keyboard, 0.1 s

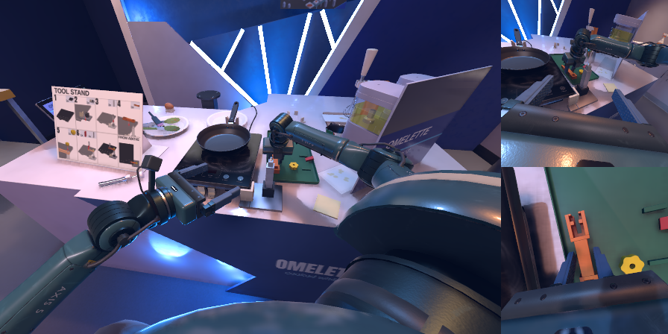R 104 473 609, 2 94 33, 100 0 -6, 33. L -78 303 317, 68 19 71, 72 1 -69, 110. Base. Head -34 40. Camera 494, 0 64 77, 100 0 0

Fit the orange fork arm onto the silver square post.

R> x33
